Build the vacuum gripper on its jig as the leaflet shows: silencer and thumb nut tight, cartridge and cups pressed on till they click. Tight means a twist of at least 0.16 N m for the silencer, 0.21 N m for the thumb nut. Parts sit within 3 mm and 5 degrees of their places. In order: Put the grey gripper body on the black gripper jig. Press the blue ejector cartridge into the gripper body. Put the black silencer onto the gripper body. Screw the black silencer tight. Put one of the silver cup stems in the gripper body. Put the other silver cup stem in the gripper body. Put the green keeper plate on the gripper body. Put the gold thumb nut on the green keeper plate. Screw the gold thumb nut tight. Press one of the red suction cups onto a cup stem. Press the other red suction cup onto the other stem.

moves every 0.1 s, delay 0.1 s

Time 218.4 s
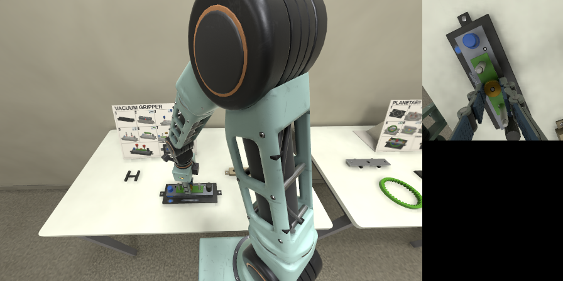C546 R476652326499600500515500599028e509510287

R500499500500503500500
R500499500500503500500
R500499500500503500500
R500499500500503500500
R500499500500503500500
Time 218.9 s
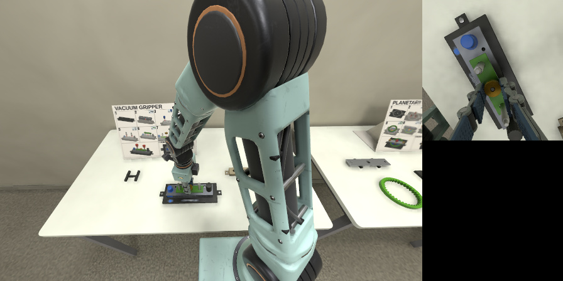C546 R476652326499600500519500598028e509510287

R500499500500503500500
R500499500500503500500
hold
hold
hold
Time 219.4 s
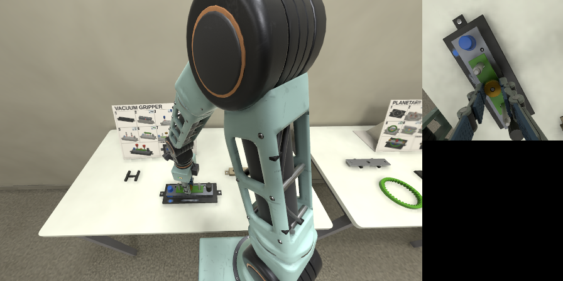C546 R476652326499600500523500597028e509510287

hold
hold
R500498499
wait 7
R500498500500501500500
R500498500500502500500
R500499500500503500500
R500498500500504500500
hold
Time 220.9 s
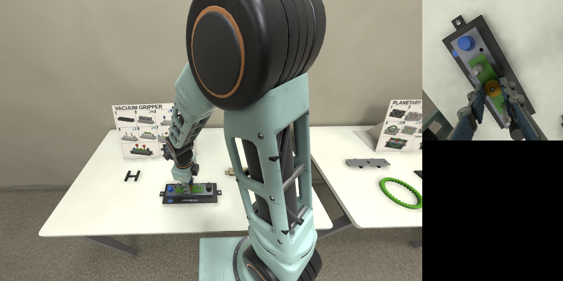C546 R476652326499600500525500597028e509510287

hold
R500498500500502500500
hold
hold
hold
R500498500500502500500
